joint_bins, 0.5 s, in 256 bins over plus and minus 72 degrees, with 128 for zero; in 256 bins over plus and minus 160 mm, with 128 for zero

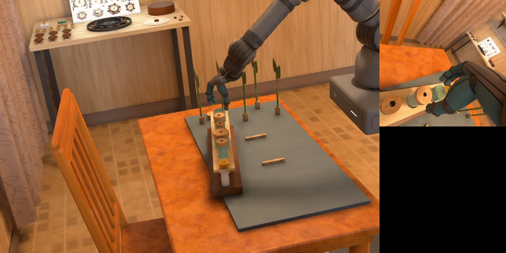R joints -10 34 -2 98 128 -46 -78, 550 -27 180, 0 -4 -100, 53 -85 3, 51, tips 13 8 105, 18 71 106, 3 71 105. Torso joints 573. Base. Camera 752 1483 845, -6 -90 -43, -99 12 -11

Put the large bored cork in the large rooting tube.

137 136 118 119 136 123 129 164 128 128 128 128 128 128 128 128 128 128 128 128 128
